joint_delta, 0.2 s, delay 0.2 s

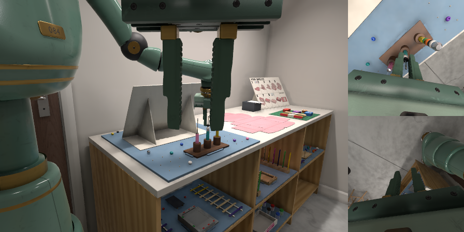R joints 23 6 -19 99 119 165 33, 417 -168 1102, 0 0 -100, -100 -8 0, 26. L joints 23 18 14 52 29 -89 91, 421 480 924, 1 14 -99, 100 -8 0, 13. Torso joints 596. Base. Camera 430 -345 1142, -18 96 -23, 98 18 0

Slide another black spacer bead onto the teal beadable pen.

L501500500500500499500513 B500500500
